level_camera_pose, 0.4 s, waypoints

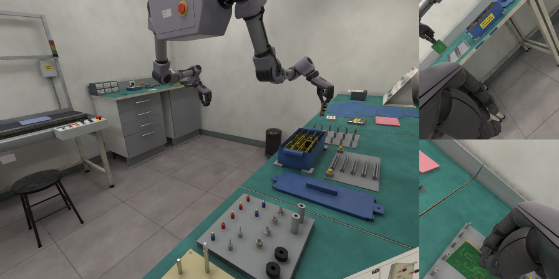R 595 250 1109, 4 100 -3, 82 -5 -58, 0, tips 15 42 123, 21 53 125, 5 51 125, -12 43 56, -28 40 51. L -47 298 1458, 10 99 -2, -69 9 72, 8, tips 15 -35 124, 21 -58 125, 5 -58 125, -11 -40 66, -27 -38 59. Base. Camera 427, -2 36 93, 100 6 0
R649563527504600497582495442000t500500500i500500500m500500500r500500500l500500500 L488575615510599498431509572008t500500500i500500500m500500500r500500500l500500500 B500500500

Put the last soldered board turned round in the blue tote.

R642562517506600499598494482000t505532482i499484492m500482489 L488573615510599497431509572007l499500500
